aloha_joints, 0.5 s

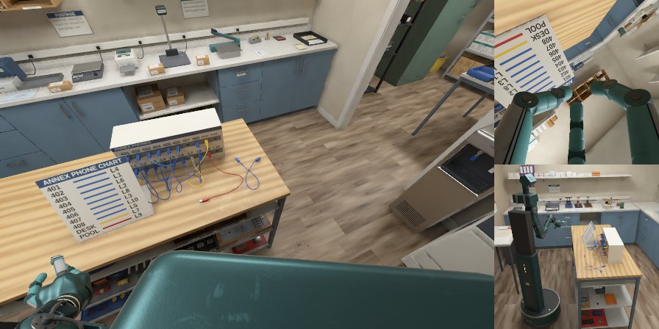R joints 5 10 121 -30 -104 -3, 550 -158 256, 81 -50 -30, 45 21 87, 24, tips 0 -16 152, 25 14 153, -14 8 153. Torso joints 835. Base. Head -86 50. Camera 36 -76 826, 5 -64 -77, -100 -7 0
[0.092, 0.180, 2.113, -0.520, -1.808, -0.044, 0.16, 0.000, -0.016, 0.152, 0.025, 0.014, 0.153, -0.014, 0.008, 0.153, 0.835, 0.000, 0.000, 0.000, -1.499, 0.872]

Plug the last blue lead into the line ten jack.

[0.093, 0.179, 2.114, -0.520, -1.808, -0.045, 0.16, 0.000, -0.016, 0.152, 0.025, 0.014, 0.153, -0.014, 0.008, 0.153, 0.835, 0.034, -0.005, -0.318, -1.498, 0.872]
